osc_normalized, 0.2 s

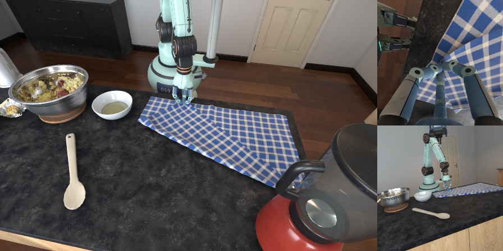R 274 123 29, 0 0 -100, 100 -5 0, 1, tips 0 -3 146, 10 6 145, -9 6 146. Camera 944 243 570, -69 -9 -72, -17 99 3

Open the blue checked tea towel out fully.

[0.127, -0.014, 0.152, 0.000, -0.001, -0.092, 0.60, 0.000, 0.000, 0.000, 0.000, 0.000, 0.000, 0.000, 0.000, 0.000]
